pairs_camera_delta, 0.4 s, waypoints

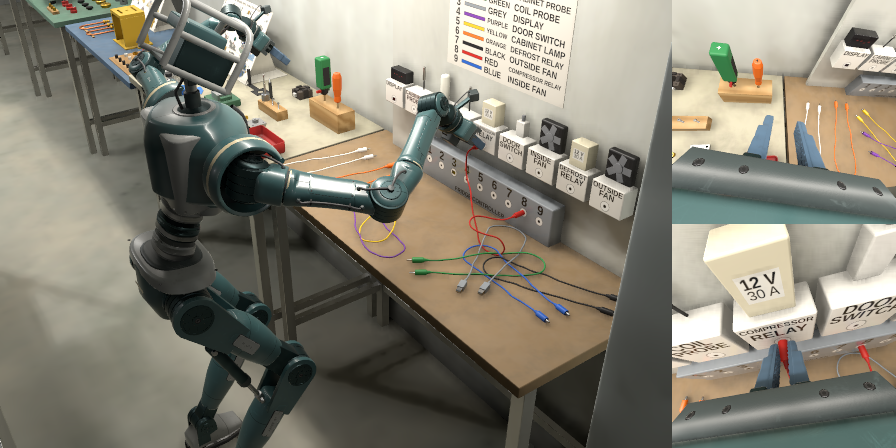R 372 -212 1878, 65 36 67, 52 42 -74, 12. L -161 -508 2197, 70 45 56, 34 48 -81, 30. Base. Camera 1021, -4 -85 -53

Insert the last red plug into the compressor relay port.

R: position x=-1 y=+0 z=-1 grip=+11 | L: position x=+0 y=+0 z=+0 | base forward=+0 left=+0 turn_left=+0.0
